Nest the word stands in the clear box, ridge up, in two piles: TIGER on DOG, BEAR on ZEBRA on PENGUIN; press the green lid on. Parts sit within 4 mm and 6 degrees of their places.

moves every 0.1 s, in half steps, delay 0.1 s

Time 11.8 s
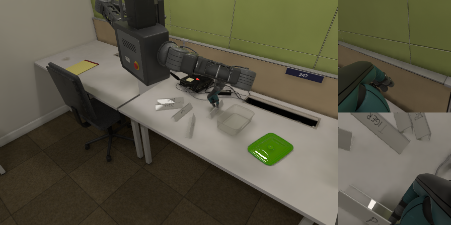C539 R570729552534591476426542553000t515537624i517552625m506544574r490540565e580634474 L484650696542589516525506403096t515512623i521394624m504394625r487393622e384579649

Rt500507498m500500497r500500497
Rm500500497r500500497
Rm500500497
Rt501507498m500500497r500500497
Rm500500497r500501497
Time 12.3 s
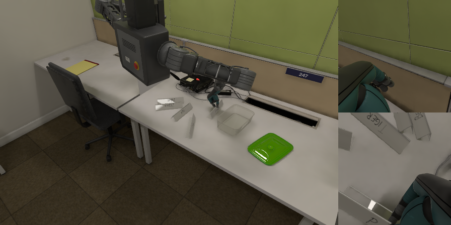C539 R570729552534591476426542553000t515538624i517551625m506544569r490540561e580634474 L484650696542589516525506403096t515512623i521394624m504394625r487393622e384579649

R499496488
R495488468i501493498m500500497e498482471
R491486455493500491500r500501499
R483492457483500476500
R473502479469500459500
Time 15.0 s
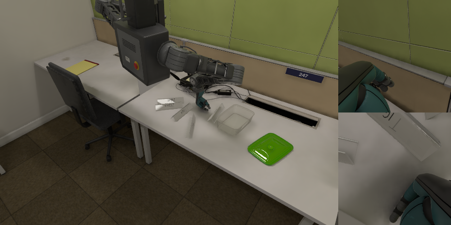C539 R556733550568555451455584531006t515532624i516561625m506544573r490541564e577642503 L484650696542589516525506403096t515512623i521394624m504394625r487393622e385579649

Ri499501500m500500501
R498500501
R488498508504500505500
R478496517510500512500
R474486520514500519500
R477474515517500522500
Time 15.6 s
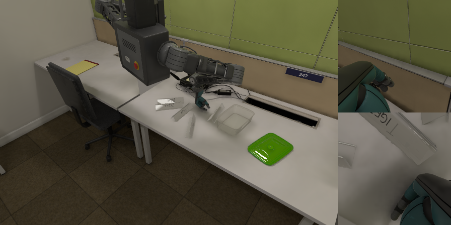C539 R553733553565560454451580535008t515530625i515563625m506544574r490540566e577642501 L484650696542589516525506403096t515512623i521394624m504394625r487393622e385579649

R486450508518500526500
R493432504521500529500
R499430502518500528500
R500444500514500521500
R499468502508500512500
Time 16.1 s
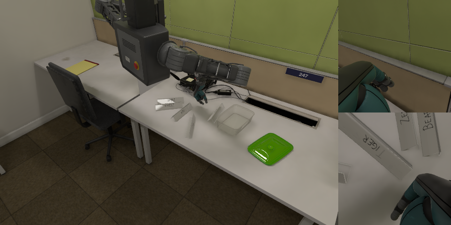C539 R550721555551578464436563545008t515530625i515563625m506544574r490540566e580636489 L484650696542589516524505403096t515512623i521394624m504394625r487393622e384579649

hold
hold
hold
hold
Lt500491501m500513501r500508501
Li501511503m500514501r499514503
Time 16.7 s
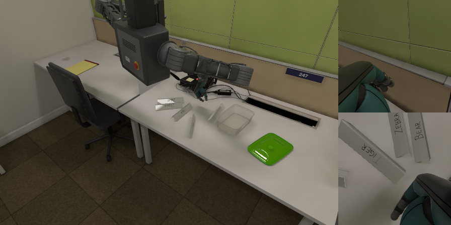C539 R549717555547582467433557547008t515530625i515563625m506544574r490540566e581635486 L484650696542589516525506403096t515512623i521394624m504394625r487393622e385579649

Lt500492501i502514504m499513501r497514503
Li502514503m499511501r496514501
Li500514502m499510501r498514501
Li499514501m500510501r500514500
Li499514500m500510500r501514499
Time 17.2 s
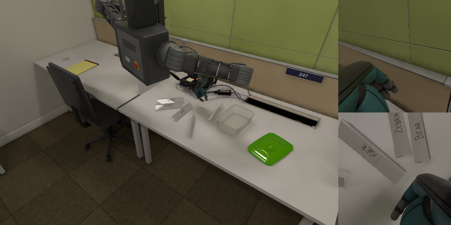C539 R549717555547582466433557547008t515530625i515563625m506544574r490540566e581635486 L484650696542589516525506403073t515502625i523414629m503415627r484416625e385579649

Li499514500m500510500r502513498
Li499513499m500510499r502513497
Li499510499m501510499r502513497
Li500505499m501510499r501513496
Li500503499m501510499r501512495
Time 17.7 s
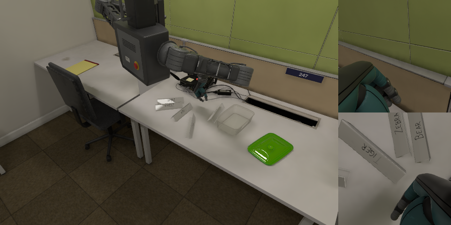C539 R549717555547582466433557547008t515530625i515563625m506544574r490540566e581635486 L484650696542589516525506403055t515502625i521434628m504431627r487437621e385579649

Li500503499m500507499r502512495
R510494491502504501500t500491500i500509500 L505502490494508500500i500503499r502511494
R527480478505512503500e502478458 L516508470484520501500i500503499r502511493
R551464460507520504500i500508500e501464425 L532512443469536501500i500502499r501510493
R571448444509530508500e493454396 L545516418459552501500r501510492
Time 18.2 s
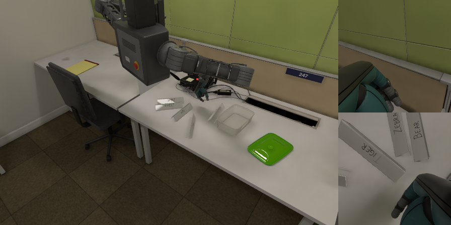C539 R552715553544583466435556552019t515523625i515570625m506544574r490540566e581631478 L486651692543590506516499401049t515502625i521438626m504439626r489456612e384578648

R583438433512536511500 L555514403457564496500i500501499r501509492
R590432429513540511500 L562510391457570487500r501509491
R596436429511548509500 L564506384461570480500r501508491
R604438435509560510500 L564500382468570474500r501507491
R601454454503570510500 L564500382474566468500r501506492
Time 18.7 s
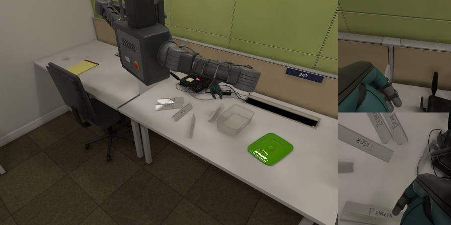C539 R573700536524590463454544577021t515521625i515572625m506544574r490540566e573620449 L499653664537580453461467414048t515502625i521440625m504439626r491470598e384587653

R588478481496576507500 L565498379479562462500r501503493
R564512521487578506500e521504538 L565500379483556457500r500502495
R539546557481578506500e541520586 L563500380487550454500r500500496
R514570585473570506500e550534623 L562506376493546452500r500500496
R493586598468558505500e545546649 L562512374496540451500r500500496
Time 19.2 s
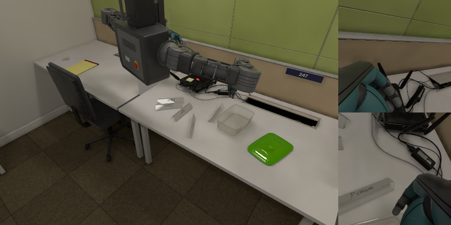C539 R589701538489586450507551586021t515521625i515572625m506544574r490540566e578622460 L515652633530559425417478449048t515502625i521440625m504439626r492475589e390608662

R481588601466548504500e531550658 L559518371501534452500r500500496
R478586596468540505500e512550652 L555524372505528453500r500500496
R479572581474534503500 L552536371510524455500r500499496
R484556561480526502500 L549544374515520458500r500499496
R490536536488516501500 L545554375518516462500r500499496
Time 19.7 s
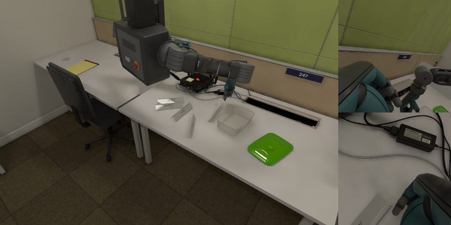C539 R584720560464569438533572561021t515521625i515572625m506544574r490540566e581634494 L528657602531550419405517474048t515502625i521440625m504439626r492474582e407639664

R494516516 L539564376523514464500r500499496
L536572379528510467500r500499496
L533578384531508470500r500499496
R500500500 L527586392537508475500r500498497
L523592398541508478500r500498497
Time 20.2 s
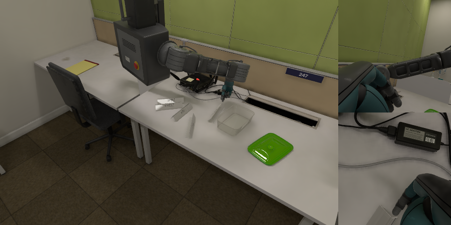C539 R583723563461567437535574557021t515521625i515572625m506544574r490540566e580635498 L537672575538556426412545488048t515502625i521440625m504439626r491472576e418665651

L520598403548508478500r500498497
L517602406550508479500r500498496
R503502489 L501504498502500499500
Lr499498497
Lr499498497
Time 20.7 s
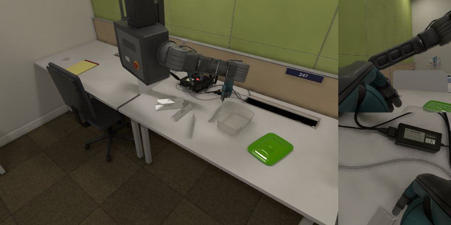C539 R583723564461567437535574557021t515521625i515572625m506544574r490540566e580635498 L540682565543563435417556500048t515502625i521440625m504439626r491469570e423675641

R503496497
hold
L501500498500500500500
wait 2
L501496498500500500500
L501490498
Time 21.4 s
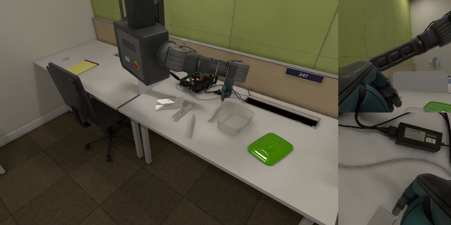C539 R583723563461567437535574557021t515521625i515572625m506544574r490540566e580635498 L540681565543563436417556500048t515502625i521440625m504439626r490467568e423675641

L501484498
L503480497
hold
hold
hold
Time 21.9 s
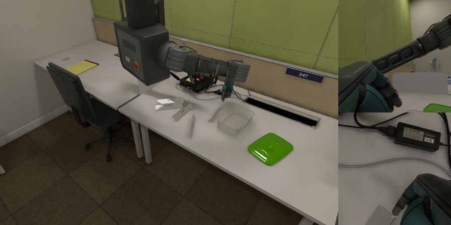C539 R583723563461567437535574557021t515521625i515572625m506544574r490540566e580635497 L541678564543563436417556500048t515502625i521440625m504439626r490467568e423675641

hold
L500500500
Le511484524
Le520468542
Le526462547
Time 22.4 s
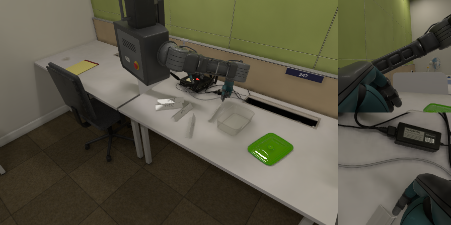C539 R583723563461567437535574557021t515521625i515572625m506544574r490540566e580635497 L540678564543563436417556500048t515502625i521440625m504439626r490467568e425672645

L501500502e524464539
L501502502e523466537
Le524464535
Le523464531
Le523464529
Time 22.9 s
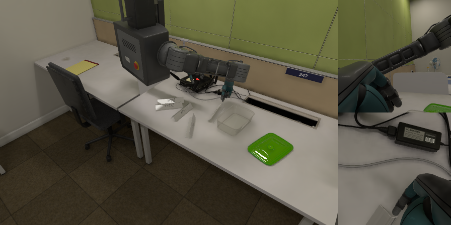C539 R583723563461567437535574557021t515521625i515572625m506544574r490540566e580635497 L541678564543563435417556500048t515502625i521440625m504439626r490467568e431663654

Le525464528
Le527464528
L501500502e526462526
L501500502500498500500e528460525
L501500502e532456524
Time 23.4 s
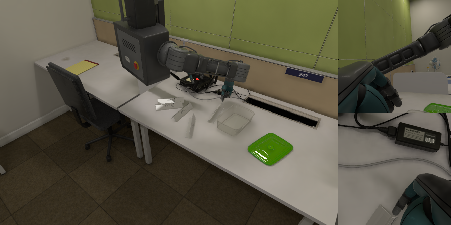C539 R583723563461567437535574557021t515521625i515572625m506544574r490540566e580635497 L541678564543563435417556500048t515502625i521440625m504439626r490467568e437654660

Le534454524
L501500502e535452521
Le539448520
L502500501e545442518
Le542444515
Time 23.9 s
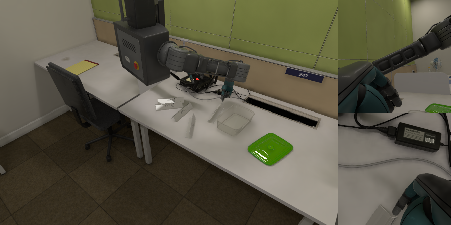C539 R583723563461567437535574557021t515521625i515572625m506544574r490540566e580635497 L541678564543563435418557499048t515502625i521440625m504439626r490467568e446642666

L501500502
hold
hold
hold
hold
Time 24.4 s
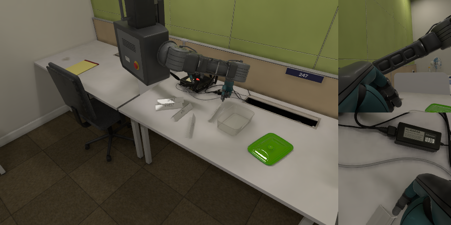C539 R583723563461567437535574557021t515521625i515572625m506544574r490540566e580635498 L540678564543563435417556500048t515502625i521440625m504439626r490467568e449638667

R498522501 L503516489515500500500
R493540498 L505534474531502499500
R485542484 L508558456549504498500e609464475
R481524470499502498500 L510576447558506498500e631464456
R482496466 L512592438559510496500e630486438
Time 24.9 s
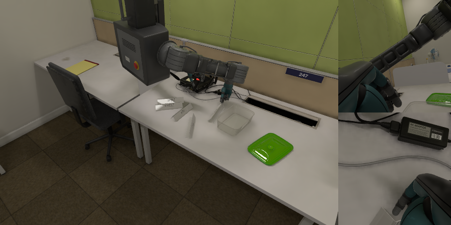C539 R581729562461567437535574557021t515521625i515572625m506544574r490540566e579638496 L542687559543576451418556514048t515502625i521440625m504439626r490467568e467633662

R483472471 L511600437552512493500e610514425
R489456482 L509604437543514490500e586538421
R493448490 L509602437535514486500
R496450493 L508596440532514480500e526584430
R494456493 L505588445531512479500e493602440
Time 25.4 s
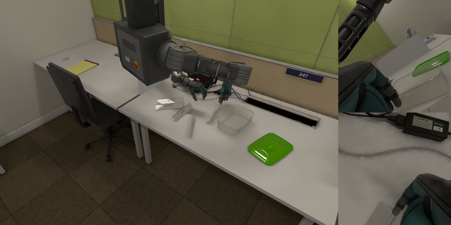C539 R578721556461567437536574557022t515521625i515572625m506544574r490540566e581633489 L544712544547585478426552543048t515502625i521440625m504439626r490467568e486644643

R495474495 L502570456526510480500e476594453
L501552468519506486500e475570463
L502526485e484536480
R502500501 L501510496503502497500
hold
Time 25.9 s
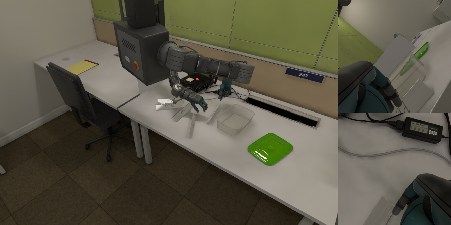C539 R577716555461567437536574557022t515521625i515572625m506544574r490540566e582631487 L546725536557582489435552556048t515502625i521440625m504439626r490467568e482658635

hold
hold
R503514512500498500500 L493500490500498500500e488518495
R506532521500496500500 L486500479500496500500e478534490
R504548522 L480502474e475538484
